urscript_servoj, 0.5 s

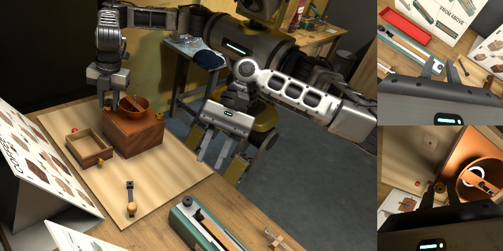R joints 87 39 -81 97 -92 97 -161, 464 -165 130, 1 0 -100, -62 79 -1, 30. L joints 101 54 -89 129 -121 96 92, 462 225 216, 63 23 -74, 34 -94 0, 30. Torso joints 381. Base. Camera 854 452 643, -63 -49 -61, -70 70 16
servoj([1.5107, 0.6862, -1.4098, 1.6995, -1.6091, 1.6948, -2.8014]) # right
rq_move(185) # right
servoj([1.7585, 0.9395, -1.5592, 2.2456, -2.1191, 1.6717, 1.6033]) # left
rq_move(185) # left
set_torso([0.381])
set_base([0.000, 0.000, 0.0000])

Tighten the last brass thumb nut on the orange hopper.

servoj([1.5013, 0.6810, -1.3979, 1.6965, -1.6174, 1.7069, -2.1705]) # right
rq_move(255) # right
set_base([0.000, 0.000, -0.0002])
